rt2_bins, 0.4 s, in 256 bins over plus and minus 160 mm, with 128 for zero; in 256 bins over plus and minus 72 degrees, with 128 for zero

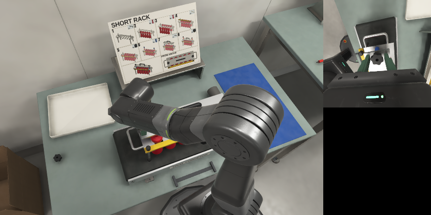R 451 119 287, 0 0 -100, 97 -26 0, 42. Base. Camera 96 255 1082, 43 -26 -87, -50 -86 1

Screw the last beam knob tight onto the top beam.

0 128 128 130 128 128 129 139 128 128 128
